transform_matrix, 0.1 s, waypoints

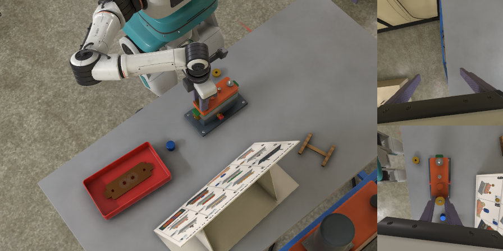R 433 -234 1042, 0 0 -100, 98 -21 0, 29. L 493 453 1059, 0 0 -100, 0 -100 0, 128. Base. Camera 1082 -727 2562, -36 24 -90, 65 76 -6
right matrix: 0.209 0.978 -0.001 0.433 0.978 -0.209 -0.001 -0.234 -0.002 -0.001 -1.000 1.042; gripper: 0.029
left matrix: 1.000 0.001 0.002 0.493 0.001 -1.000 0.001 0.453 0.002 -0.001 -1.000 1.059; gripper: 0.128
base: 0.000 0.000 0.000

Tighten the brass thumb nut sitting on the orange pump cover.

right matrix: 0.452 0.892 -0.001 0.434 0.892 -0.452 -0.001 -0.233 -0.001 -0.001 -1.000 1.042; gripper: 0.001
left matrix: 1.000 0.001 0.001 0.493 0.001 -1.000 0.000 0.453 0.001 0.000 -1.000 1.059
base: 0.000 0.000 0.001
